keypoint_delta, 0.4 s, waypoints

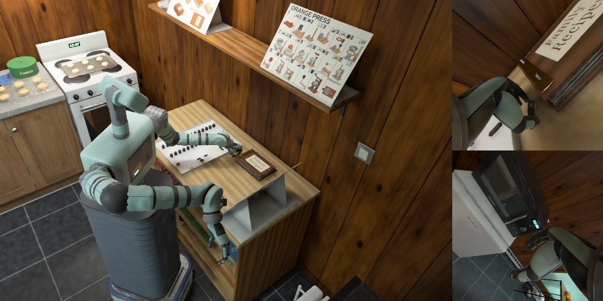R -2 992 628, -24 95 -18, 59 -1 -81, 55, tips 13 6 105, 18 73 105, 4 74 106. L 107 1382 1558, 4 100 3, -80 5 -60, 6, tips 15 -25 90, 15 -50 92, 5 -37 59. Base. Camera 1391, 2 65 76, 100 -3 0

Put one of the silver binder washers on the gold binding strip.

R500500500497500503503500496t500500500i500500500m500500500 L526448505503500503496501498t500500499i500502500m500500500 B500500500
